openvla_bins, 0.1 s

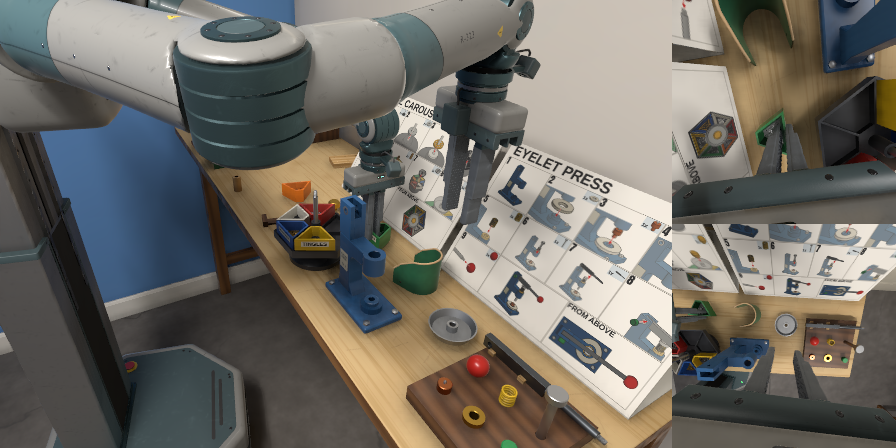R 185 -24 655, -1 86 52, 40 48 -78, 35. L 82 19 1019, 0 85 52, -88 24 -41, 8. Base. Camera 574, 1 -86 -52

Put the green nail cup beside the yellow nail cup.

128 128 128 128 128 128 69 128 125 126 128 128 128 0 128 128 128
